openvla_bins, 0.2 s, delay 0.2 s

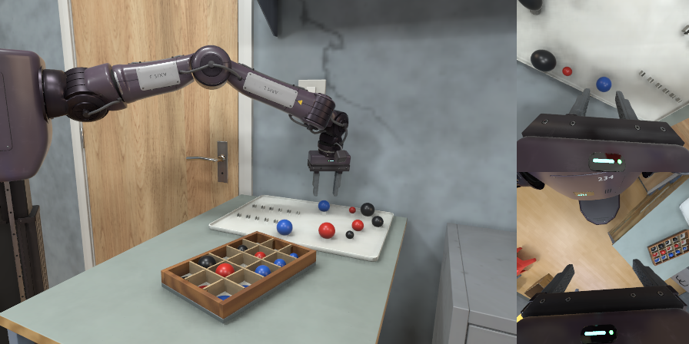R -492 -248 505, -1 98 21, 90 -8 43, 110. L 197 56 1045, -2 91 40, -100 0 -4, 47. Base. Camera 336, 1 -98 -21

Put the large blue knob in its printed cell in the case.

128 128 128 128 128 128 255 127 128 128 128 128 128 110 128 128 128
